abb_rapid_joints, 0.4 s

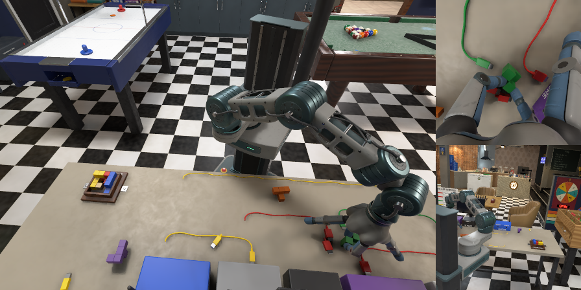R joints -2 -76 55 61 0 65 70, 332 504 40, 0 0 -100, 99 13 0, 17, tips 0 -18 158, 124 0 138, 0 18 158, -124 0 138. Torso joints 558. Base. Camera 748 293 695, -59 -37 -72, -54 84 1
MoveAbsJ [-1.7,-76.5,54.7,60.5,0.5,64.5,70.2], vmax, fine, tool0;
g_MoveTo 17.5;
Set_thumb [0.0,-18.0,158.0];
Set_index [123.9,0.0,138.3];
Set_middle [0.0,18.5,158.1];
Set_ring [-123.9,0.0,138.2];
Set_torso [557.6];
Set_base [0.0,0.0,0.0];

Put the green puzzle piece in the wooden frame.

MoveAbsJ [-1.7,-76.5,53.5,60.7,0.5,65.5,70.6], vmax, fine, tool0;
g_MoveTo 1.4;
Set_thumb [0.0,-12.4,155.7];
Set_index [118.3,0.0,142.8];
Set_middle [0.0,10.2,155.0];
Set_ring [-118.3,0.0,142.8];
Set_base [0.1,0.0,0.0];
